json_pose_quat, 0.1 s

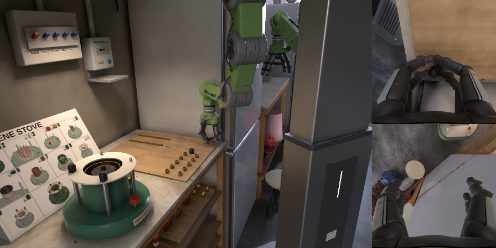R 466 -296 318, 0 0 -100, 0 100 0, 126, tips 18 -74 147, 18 74 147, -18 74 147, -18 -74 147. L 425 133 24, 0 0 -100, 77 64 0, 0, tips 19 7 143, 18 -5 142, -18 -16 146, -18 16 146. Base. Camera -659 726 542, 87 -37 -33, -41 -91 -4
{"right": {"position": [0.466, -0.296, 0.318], "rotation": [0.001, 0.000, -1.000, 0.000], "gripper": 0.126, "thumb": [0.018, -0.074, 0.147], "index": [0.018, 0.074, 0.147], "middle": [-0.018, 0.074, 0.147], "ring": [-0.018, -0.074, 0.147]}, "left": {"position": [0.425, 0.133, 0.024], "rotation": [0.001, -0.423, -0.906, -0.002], "gripper": 0.000, "thumb": [0.019, 0.007, 0.143], "index": [0.018, -0.005, 0.142], "middle": [-0.018, -0.016, 0.146], "ring": [-0.018, 0.016, 0.146]}, "base": [0.000, 0.000, 0.000]}

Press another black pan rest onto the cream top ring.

{"right": {"rotation": [0.001, 0.000, -1.000, 0.001]}, "left": {"position": [0.425, 0.133, 0.028], "rotation": [0.000, -0.423, -0.906, -0.001], "thumb": [0.019, 0.003, 0.141], "index": [0.018, 0.001, 0.139], "middle": [-0.018, 0.002, 0.138], "ring": [-0.018, -0.002, 0.138]}}
